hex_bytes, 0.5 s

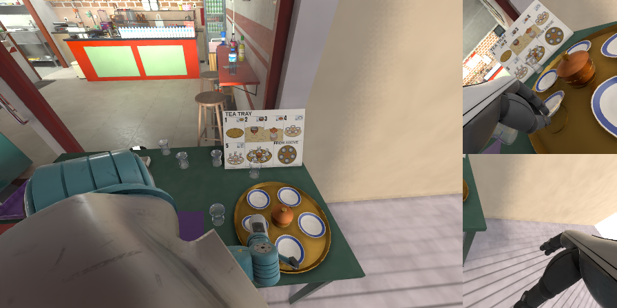R 446 462 -86, 0 100 0, 79 0 62, 96, tips 15 -12 123, 21 106 124, 4 106 125. L 89 619 268, 0 98 21, 2 21 -98, 2, tips 15 -39 124, 22 -54 125, 5 -57 123. Base. Head 52 42. Camera 673, 0 67 74, 100 0 0

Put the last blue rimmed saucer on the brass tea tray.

8008008008008008000008008008008008008008008008007F88A889F800800800FFF800800800800800800800800800800800800800800
